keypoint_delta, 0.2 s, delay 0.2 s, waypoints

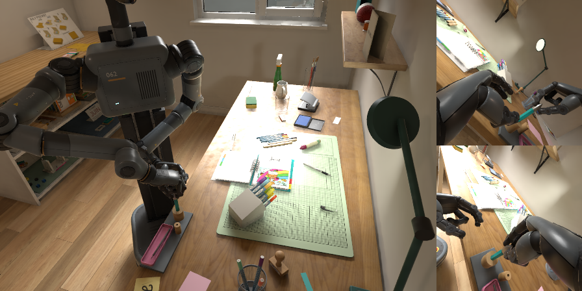R -191 727 715, 7 100 1, 94 -7 33, 4, tips 13 36 123, 24 58 125, 6 56 124, -14 43 57. L -210 770 820, 21 0 -98, -98 1 -21, 40, tips 17 -18 124, 26 -75 124, 6 -75 124, -13 -40 66. Base. Camera 863, -3 59 81, 100 5 0

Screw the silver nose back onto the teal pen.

R500502509506500502499500478t507519493i499486495m500496499r500500500 L500500499495500499504500501t500500500i500499500m500500500r500499499 B500500501
